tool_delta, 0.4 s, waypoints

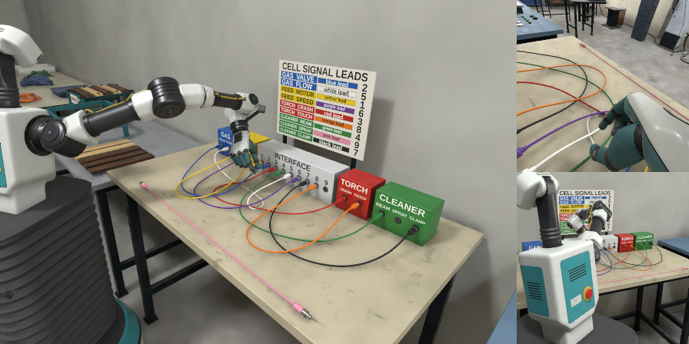R -5 483 1084, 46 88 -13, -29 1 -96, 13, tips 15 27 124, 15 67 125, 6 43 74, -10 40 66, -21 39 60. Base. Camera 587, 0 42 91, 100 -1 0

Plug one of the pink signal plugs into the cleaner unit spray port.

R497525509485504524501t500500500i500500500m500500500r500500499l500500500 B500500500
